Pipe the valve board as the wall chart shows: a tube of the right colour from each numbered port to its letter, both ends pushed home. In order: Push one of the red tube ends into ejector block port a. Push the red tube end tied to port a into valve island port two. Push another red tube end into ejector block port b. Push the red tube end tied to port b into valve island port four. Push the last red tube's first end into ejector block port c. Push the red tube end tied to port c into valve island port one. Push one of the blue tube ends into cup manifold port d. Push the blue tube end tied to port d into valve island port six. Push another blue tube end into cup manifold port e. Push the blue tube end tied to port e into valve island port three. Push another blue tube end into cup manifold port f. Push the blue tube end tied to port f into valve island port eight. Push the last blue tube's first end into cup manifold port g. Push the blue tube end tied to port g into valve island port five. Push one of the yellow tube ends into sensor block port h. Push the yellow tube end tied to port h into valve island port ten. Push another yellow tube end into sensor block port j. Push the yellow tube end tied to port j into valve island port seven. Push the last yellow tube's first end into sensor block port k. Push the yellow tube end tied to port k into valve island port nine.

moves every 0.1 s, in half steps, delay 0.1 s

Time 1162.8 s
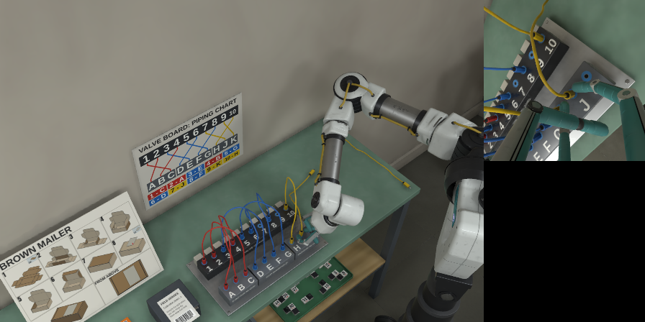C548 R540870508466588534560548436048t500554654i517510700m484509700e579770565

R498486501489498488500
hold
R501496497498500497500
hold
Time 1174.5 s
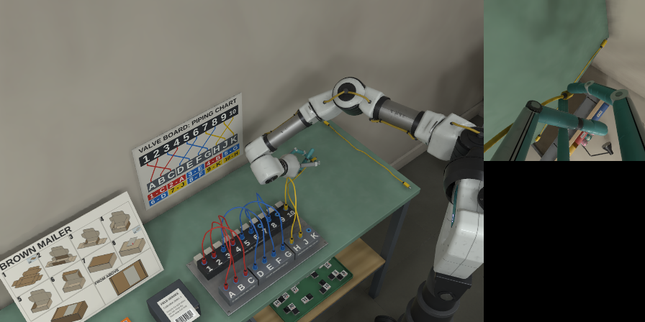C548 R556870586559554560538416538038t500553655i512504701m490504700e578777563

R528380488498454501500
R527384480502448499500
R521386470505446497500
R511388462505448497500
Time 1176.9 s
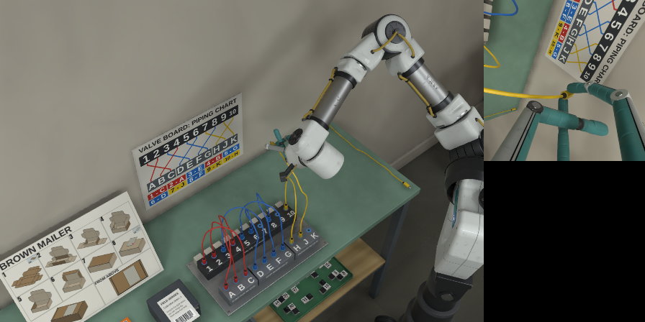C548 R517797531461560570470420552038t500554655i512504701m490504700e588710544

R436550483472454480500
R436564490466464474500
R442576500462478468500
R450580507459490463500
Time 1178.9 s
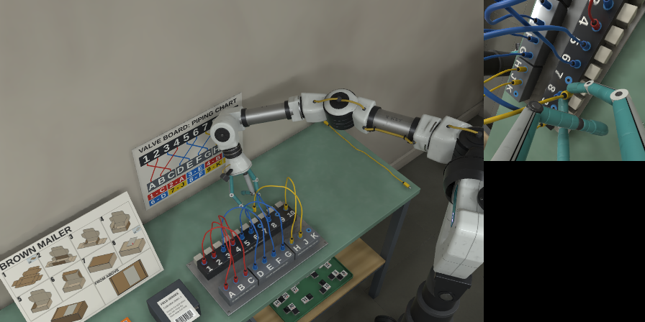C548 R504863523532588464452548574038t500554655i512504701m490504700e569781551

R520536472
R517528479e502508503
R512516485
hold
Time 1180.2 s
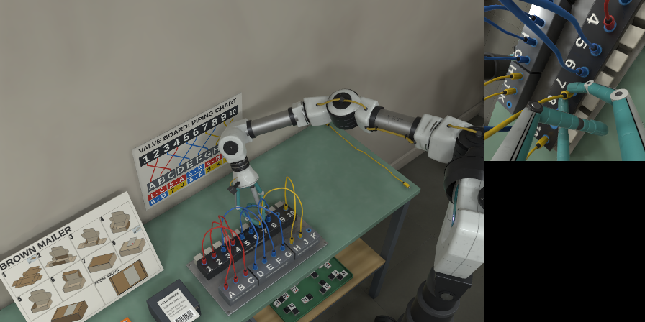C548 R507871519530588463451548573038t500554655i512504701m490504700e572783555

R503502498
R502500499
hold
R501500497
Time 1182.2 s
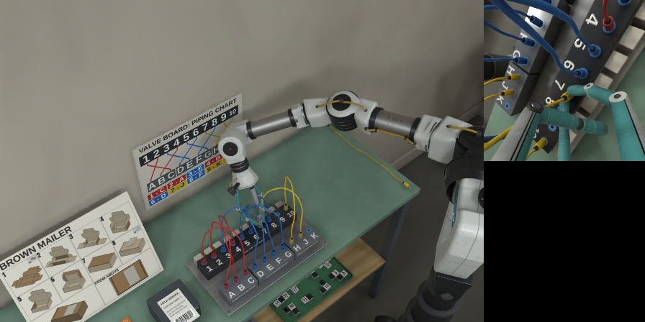C548 R507872519530588462451548573040t500554655i508507701m488508703e572783555

hold
hold
hold
R502502496
R503504493
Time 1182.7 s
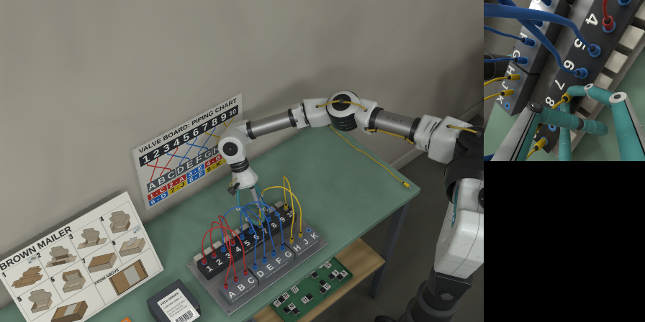C548 R507872519530588462451548573039t500554655i508507701m488508703e572783555

hold
hold
hold
R501504494
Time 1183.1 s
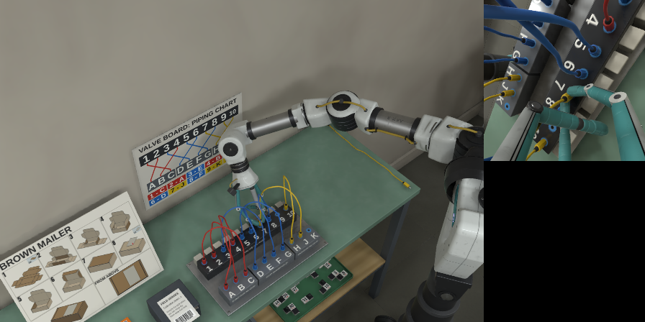C548 R507872518530588462451548573039t500554655i508507701m488508703e572784555

R500506493
hold
hold
hold
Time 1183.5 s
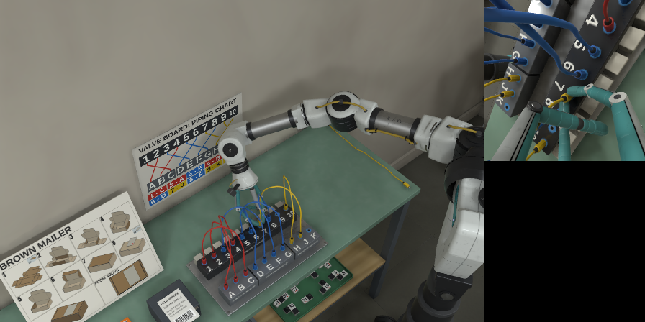C548 R507872518530588463451548573039t500554655i507507701m488507703e571784554

Ri507504500m497502500
Ri509505499m495503500
R502504496m494504500
Ri506503500
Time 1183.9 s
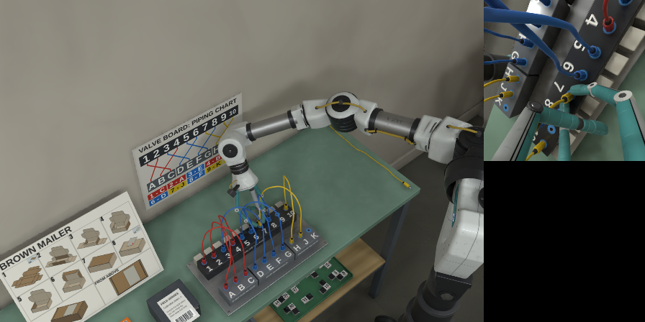C548 R507873518530588463451548573046t500554655i514511700m484509703e571784554

Ri501499500m500500499
Ri499498500m501499498
Ri498497500m501499498
Rm500500498
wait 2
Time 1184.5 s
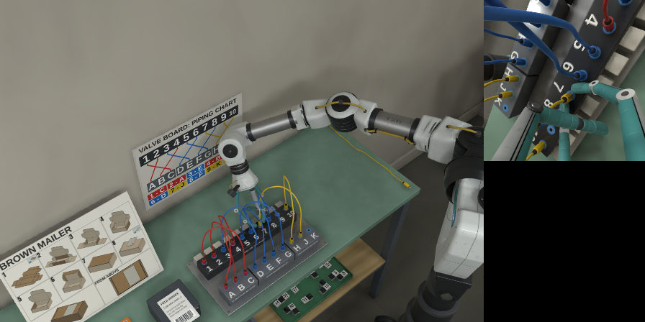C548 R507873518530588462451548573047t500554655i515509700m483510700e571784554

R503488498503500505500
R504476499508500509500
R504468499511500512500
R507470500511502512500
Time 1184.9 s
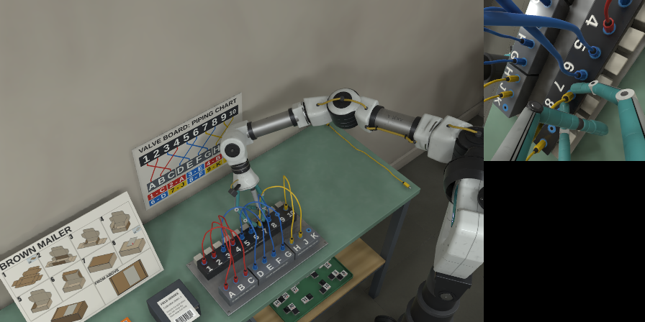C548 R507871518527590465449544574047t500554655i515509700m483510700e573782556

R506480498
R503488498503500505500
hold
hold
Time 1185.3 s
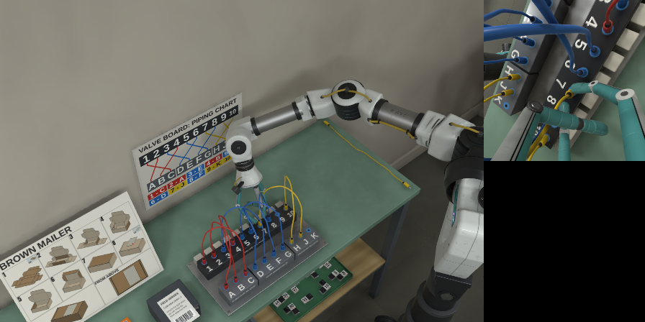C548 R507868519522592468447539576047t500554655i515509700m483510700e575778560

hold
R502498499
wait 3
R502498499
hold
hold
Ri493495500m510494500
hold
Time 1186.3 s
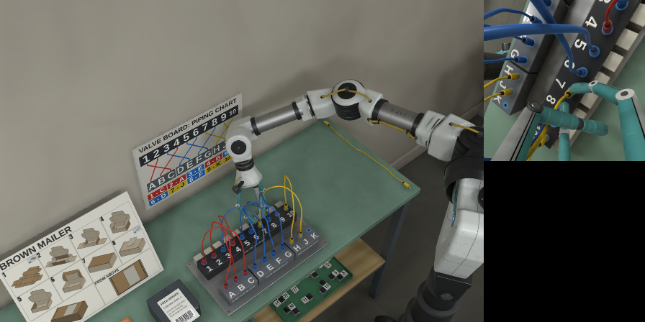C548 R507869519522592468447539576047t500554655i515509700m483510700e575778560

hold
hold
Ri497499499m502499499
Ri496499498m503499498
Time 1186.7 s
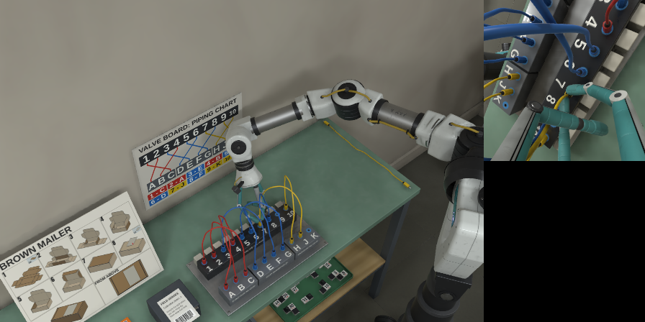C548 R507869519522592468447539576036t500554655i509505700m491505700e575778560

Ri494499498m504498498
Ri493499497m505498497
Ri492499497m506498497
Rm507498497
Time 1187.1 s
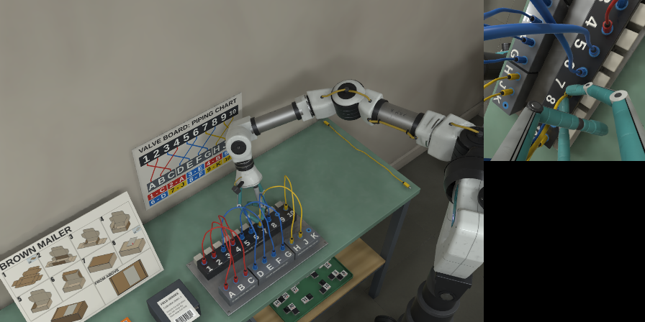C548 R507869519522592468447539576036t500554655i508504700m491504699e575778560

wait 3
R502500496
R502504496
R504506495
R504508495
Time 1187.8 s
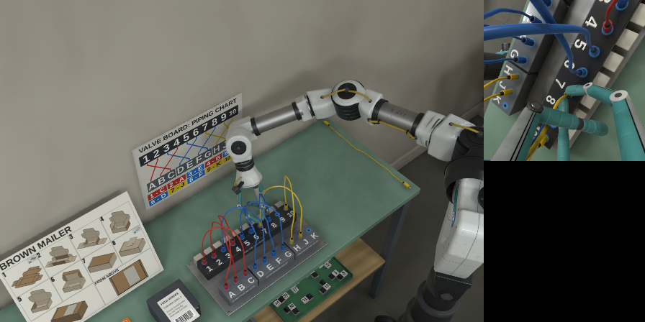C548 R507869519522592468447539576035t500554655i508504699m490504699e575778560

R502508496
R503508498
R503510498i499502501m504503501
R503510498i499504502m506506502
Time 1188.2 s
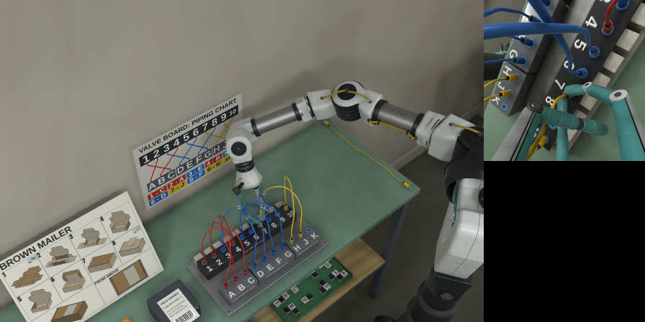C548 R507870518522592468447539576035t500554655i508502699m490502699e575779560

R502512499i498506504m508508503
R502514499i496508503m508511503
R502516499i494509501m508513501
R502520499i491509498m507516499
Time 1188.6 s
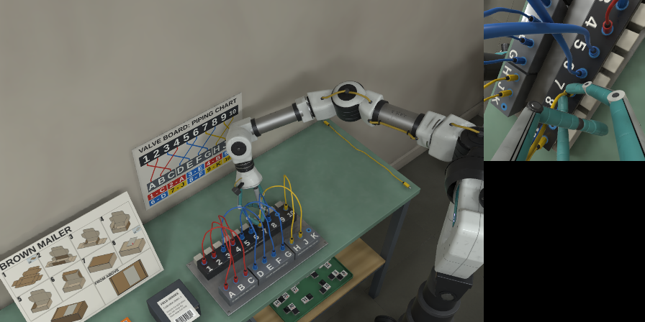C548 R507870519522592468447539575035t500554655i510504702m493502701e575779560

hold
hold
hold
hold
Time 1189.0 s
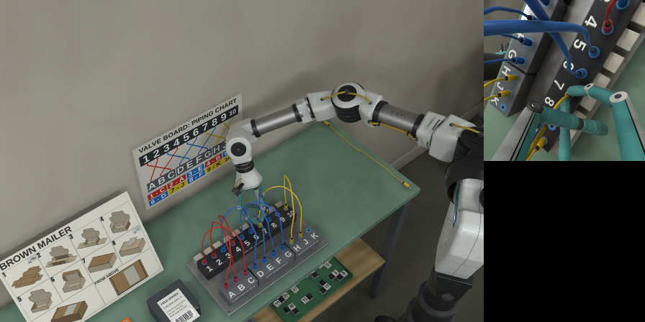C548 R507870518522592468447539575037t500554655i508507701m491507700e575779559

R504508499
R503502498
R503500498
hold
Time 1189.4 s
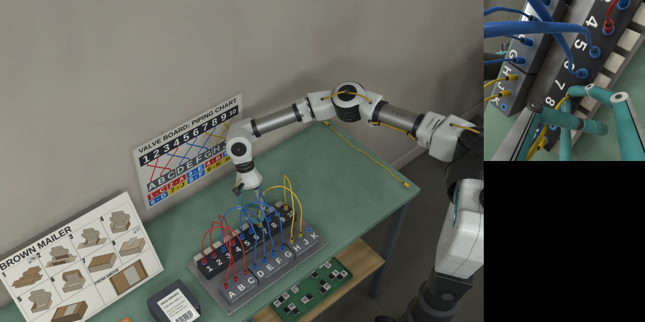C548 R507870518522592468447539575039t500554655i508509701m491509701e575779560

hold
hold
Ri510506500m493504500
Ri512507499m489505500
Ri513506499m486507500
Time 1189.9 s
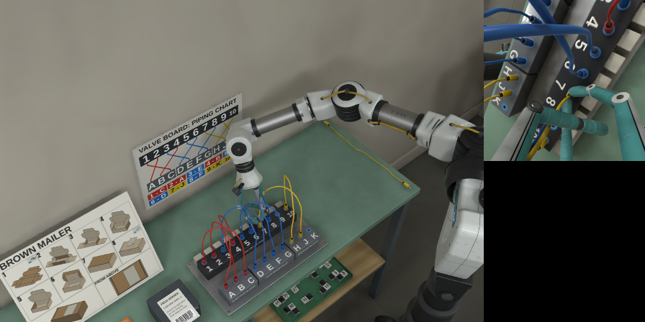C548 R507870519522592468447539576049t500554655i515514701m486513701e575779560

Ri505501500m494501500
Ri499496500m501497499
Ri496495500m504495499
Rm503496499
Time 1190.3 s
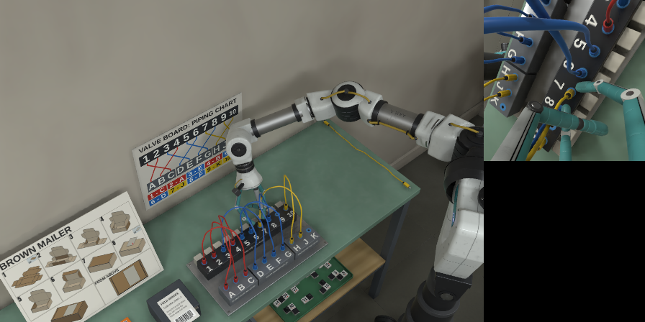C548 R507871519522592468447539576052t500554655i519512700m482513700e575779560

Ri499498499
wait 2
R502494499m500499500
R500492500
hold
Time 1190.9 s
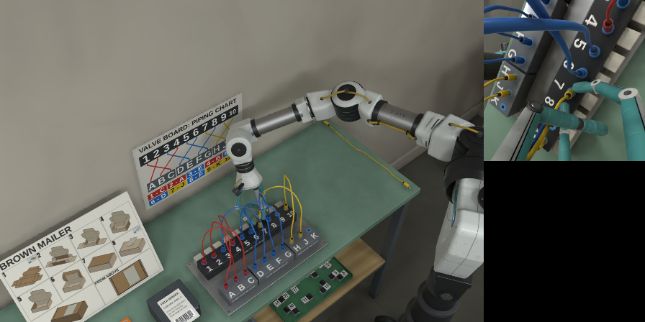C548 R507870519522592468447539576050t500554655i517511699m482510700e575779560

R500494500
hold
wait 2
Ri490494500m510494500
hold
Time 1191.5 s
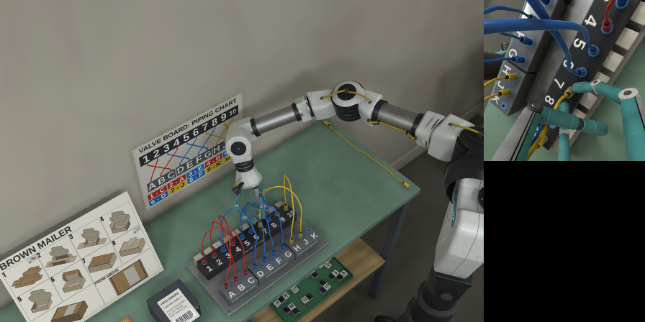C548 R507870519522592468447539576047t500554655i516509700m484509700e575779560

hold
hold
Ri498499500m502499499
Ri497498500m503499499
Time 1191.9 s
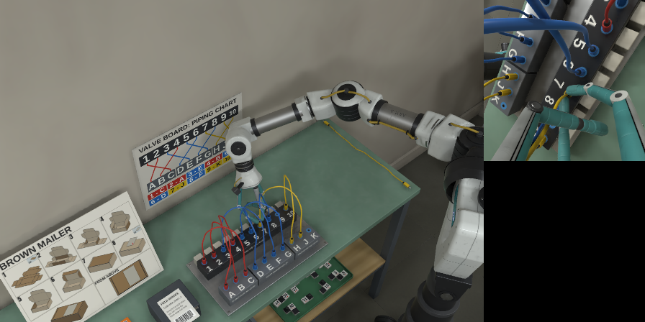C548 R507870519522592468447539576036t500554655i509505700m491504700e575779560

Ri496498499m504499498
Ri495497498m505499497
Rm506499497
Ri494498497m507500497
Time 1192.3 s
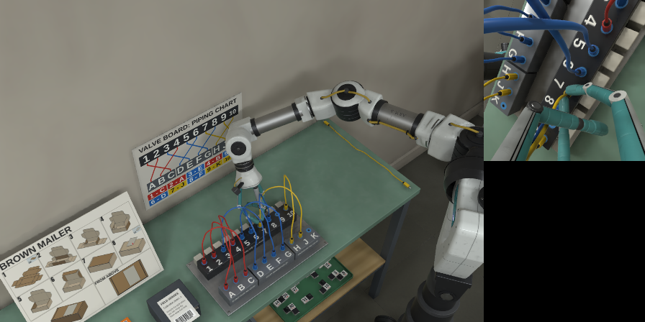C548 R507870519522592468447539576035t500554655i508504700m492504699e575779560

Ri493499497m507500499
hold
hold
R502502496
R501506494
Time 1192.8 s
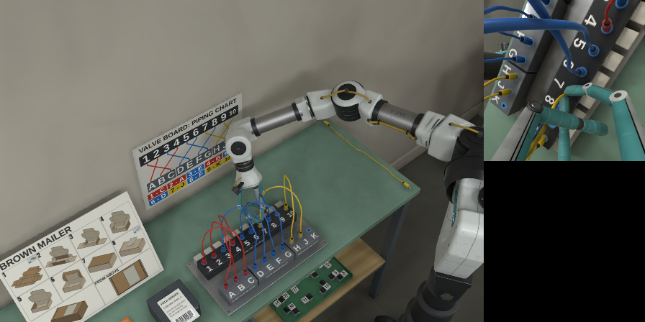C548 R507870519522592468447539576034t500554655i507504699m493504699e575779560

R503508493i500501501m500501501
R503510493i500502501m499501501
R504512495i500504502m499503502
R502514496i499504501m500505502
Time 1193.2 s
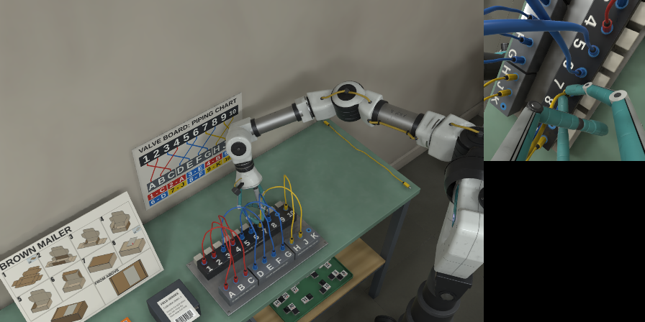C548 R507870519522592468447539576035t500554655i508505700m491503700e575779560

R502512496i498502500m501507502
R503512498500500500500m503507502
hold
hold
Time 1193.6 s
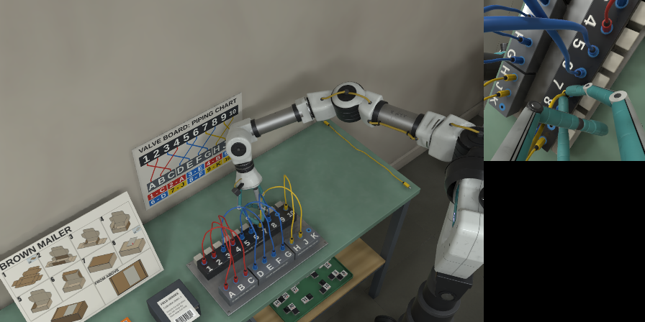C548 R507871519522592468447539576035t500554655i508505700m491503700e575779560

Ri499500500m502501499
Rm503502498
R504512495i499500500m503504498
Rm505506499
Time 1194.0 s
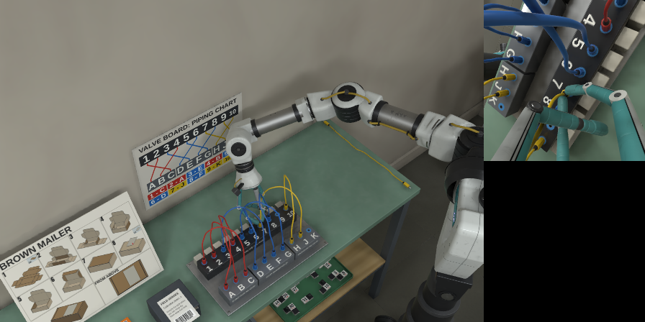C548 R507871519522592468447539576034t500554655i508503699m491502699e575780560

R506506494i498503501m506508500
R506498494i498504501m508510501
R506496494
R504496495
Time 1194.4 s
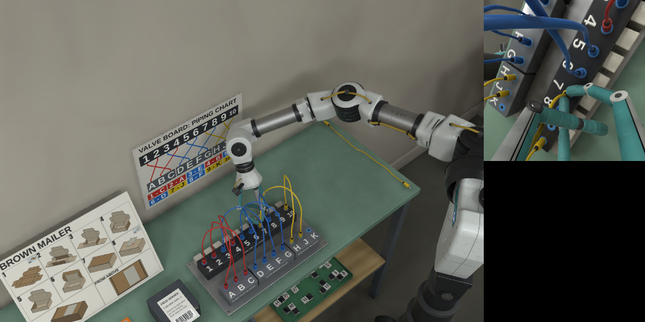C548 R507871519522592468447539576036t500554655i508506700m492506699e575779560

Ri499497499m500497500
Ri497494499m500493500
Ri496491497m500490499
Ri495492498m502491499
